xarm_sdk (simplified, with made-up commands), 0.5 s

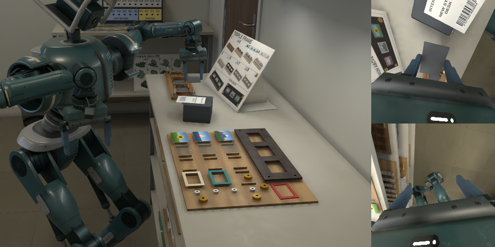R 320 -273 939, 0 0 -100, -44 -90 0, 110. L 220 488 934, 5 0 -100, -82 -57 -4, 56. Base. Camera 1156 -1135 1513, -47 79 -39, 85 52 3
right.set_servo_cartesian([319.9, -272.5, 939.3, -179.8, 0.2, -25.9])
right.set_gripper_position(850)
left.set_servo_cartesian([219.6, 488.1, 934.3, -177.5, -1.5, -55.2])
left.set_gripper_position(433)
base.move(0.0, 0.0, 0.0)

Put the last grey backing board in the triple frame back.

right.set_servo_cartesian([320.0, -272.5, 939.3, -179.9, 0.2, -25.9])
left.set_servo_cartesian([134.1, 575.8, 933.1, -176.3, -1.9, -54.0])
left.set_gripper_position(364)
base.move(-0.3, 0.0, 0.0)
